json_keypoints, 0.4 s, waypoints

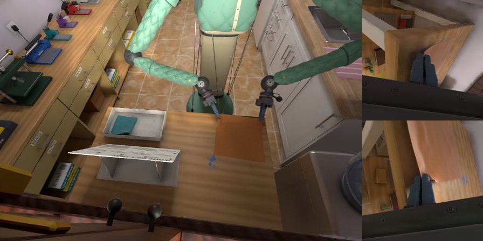R 583 -1 23, 68 51 -53, 61 0 79, 2. L 594 246 25, 78 -11 -61, 62 0 79, 2. Base. Camera 1157 -110 868, -52 -11 -85, -12 99 -5
{"right": {"points": [501.8, -62.4, 86.5, 576.8, -1.3, 14.5, 590.1, -1.2, 31.7]}, "left": {"points": [500.6, 258.9, 98.8, 601.2, 246.1, 33.7, 587.8, 246.1, 16.6]}, "base": [0.0, 0.0, 0.000]}

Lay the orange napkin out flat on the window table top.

{"right": {"points": [501.6, -62.4, 89.9, 573.1, -1.4, 13.5, 593.1, -1.3, 39.3]}, "left": {"points": [499.1, 258.8, 100.2, 603.0, 245.9, 39.3, 582.8, 245.9, 13.6]}, "base": [0.1, -0.1, 0.000]}
